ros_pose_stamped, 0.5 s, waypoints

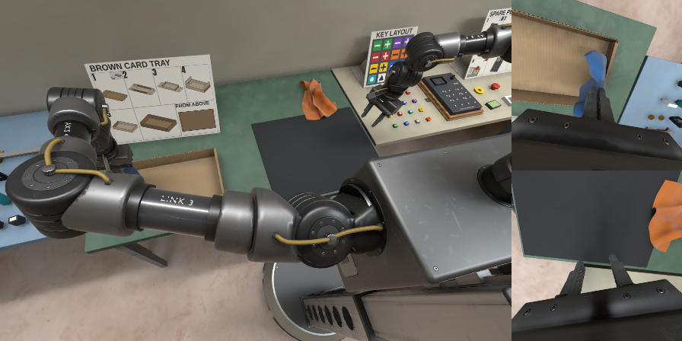R 494 -211 902, 0 8 -100, 93 37 3, 45. L 408 694 938, -1 13 -99, -1 99 13, 3. Base. Camera -11 393 1606, 46 -15 -88, -22 -97 4
right_pose: {position: {x: 0.4938, y: -0.2113, z: 0.9018}, orientation: {x: -0.560, y: -0.827, z: -0.035, w: 0.024}}
right_gripper: {position: 0.0451}
left_pose: {position: {x: 0.4077, y: 0.6943, z: 0.9380}, orientation: {x: 0.005, y: -0.998, z: -0.067, w: 0.005}}
left_gripper: {position: 0.0027}
base: {forward: 0.0000, left: 0.0000, turn_left: 0.000}

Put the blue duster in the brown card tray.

right_pose: {position: {x: 0.4938, y: -0.2117, z: 0.9017}, orientation: {x: -0.560, y: -0.827, z: -0.035, w: 0.024}}
left_pose: {position: {x: 0.4078, y: 0.6706, z: 0.8970}, orientation: {x: 0.006, y: -0.995, z: -0.099, w: 0.004}}
left_gripper: {position: 0.0029}
